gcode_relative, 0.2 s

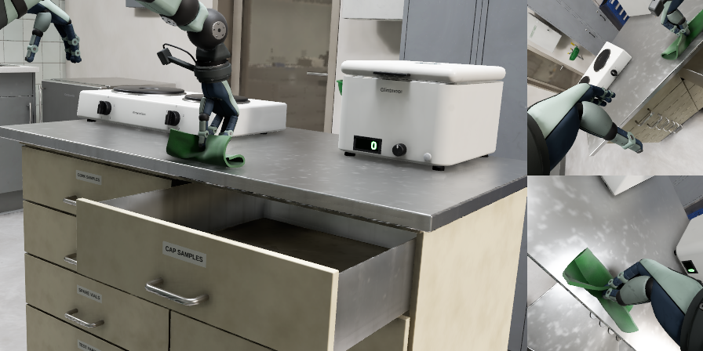R 596 -223 200, -40 0 -92, 92 0 -40, 0, tips 13 31 105, 18 41 105, 3 39 105, -11 38 102. L 460 35 338, 0 0 -100, -100 0 0, 81, tips 13 10 103, 18 -89 104, 3 -89 105, -11 -90 102. Camera -291 -1030 388, 78 59 -20, 61 -79 5

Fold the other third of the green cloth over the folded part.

T1 G91 G1 X4.5 Y0.5 Z-3.2 A-0.2 B5.1 C-0.1 S0.1
T2 G91 G1 X0.3 Y0.0 Z-0.2
